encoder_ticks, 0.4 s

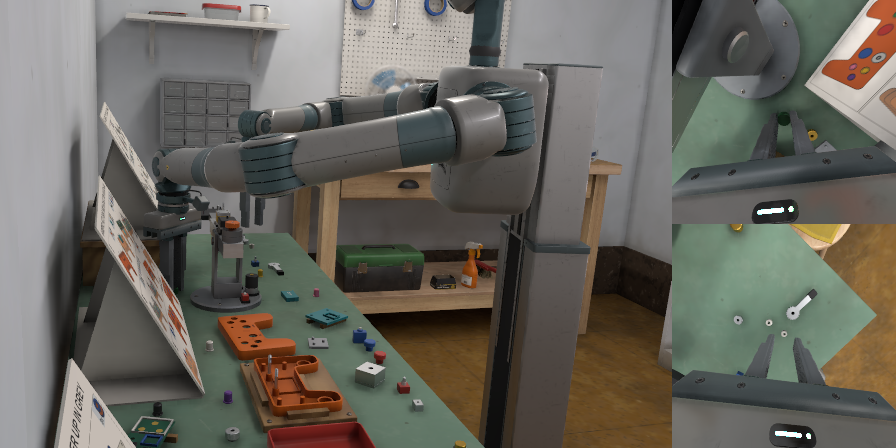R joints 74 60 -82 112 80 -88 99, 543 -349 73, 0 0 -100, -74 -68 0, 36. L joints 78 14 -91 71 80 -82 26, 692 45 16, 0 0 -100, 54 84 0, 23. Torso joints 679. Base. Camera 478 1505 503, -8 -97 -22, -100 7 6
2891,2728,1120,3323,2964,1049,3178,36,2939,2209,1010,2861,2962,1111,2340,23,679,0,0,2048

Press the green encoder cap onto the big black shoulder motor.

2903,2729,1104,3323,2967,1056,3179,36,3023,2223,1032,2904,3024,1043,2315,0,679,0,0,2048
